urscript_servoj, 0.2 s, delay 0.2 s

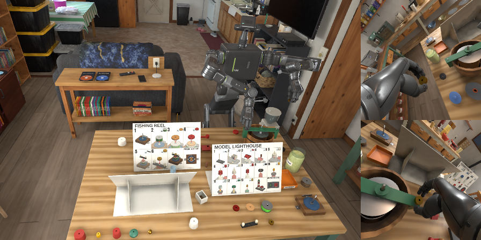R joints 96 21 -114 98 54 -75 108, 508 -66 207, 2 -1 -100, 94 -34 2, 34, tips 15 23 125, 24 71 126, 7 71 125, -10 41 64, -22 39 58. L joints 96 62 -84 126 64 -84 67, 422 247 354, 2 0 -100, -100 -5 -2, 19, tips 15 -28 124, 23 -63 125, 6 -62 125, -10 -43 56, -22 -42 51. Torso joints 382. Base. Camera 1709 -743 1161, -80 15 -58, 14 99 6
servoj([1.6790, 0.3664, -1.9900, 1.7119, 0.9442, -1.3123, 1.8870]) # right
rq_move(166) # right
set_thumb([0.015, 0.023, 0.125]) # right
set_index([0.024, 0.071, 0.126]) # right
set_middle([0.007, 0.071, 0.125]) # right
set_ring([-0.010, 0.041, 0.064]) # right
set_little([-0.022, 0.039, 0.058]) # right
servoj([1.6727, 1.0770, -1.4606, 2.1985, 1.1171, -1.4598, 1.1748]) # left
rq_move(204) # left
set_thumb([0.015, -0.028, 0.124]) # left
set_index([0.023, -0.063, 0.125]) # left
set_middle([0.006, -0.062, 0.125]) # left
set_ring([-0.010, -0.043, 0.056]) # left
set_little([-0.022, -0.042, 0.051]) # left
set_torso([0.382])
set_base([0.000, 0.000, 0.0000])

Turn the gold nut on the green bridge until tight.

servoj([1.7762, 0.5531, -2.1223, 1.7430, 1.0680, -0.6317, 1.0204]) # right
rq_move(167) # right
set_ring([-0.010, 0.040, 0.066]) # right
set_little([-0.021, 0.039, 0.060]) # right
servoj([1.6815, 1.0776, -1.4546, 2.1941, 1.1291, -1.4658, 1.1672]) # left
rq_move(244) # left
set_thumb([0.016, -0.041, 0.121]) # left
set_index([0.022, -0.055, 0.123]) # left
set_middle([0.006, -0.057, 0.123]) # left
set_little([-0.022, -0.041, 0.051]) # left
set_torso([0.377])
set_base([0.000, 0.000, -0.0002])
